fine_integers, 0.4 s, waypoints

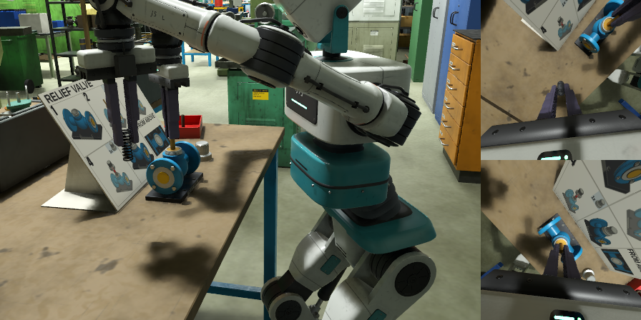R 454 -44 145, 0 0 -100, 31 -95 0, 11. L 560 161 205, 0 0 -100, -93 -36 0, 19. Base. Camera 549 1021 463, -22 -91 -35, -97 25 -2
45423,-4389,14549,-30986,-4903,-25,1083,55986,16059,20459,25890,-17770,16,1906,0,0,0

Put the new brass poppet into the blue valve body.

45472,-4195,11949,-30990,-4904,-34,3383,56016,16084,20407,25889,-17793,27,6,-45,-4,4
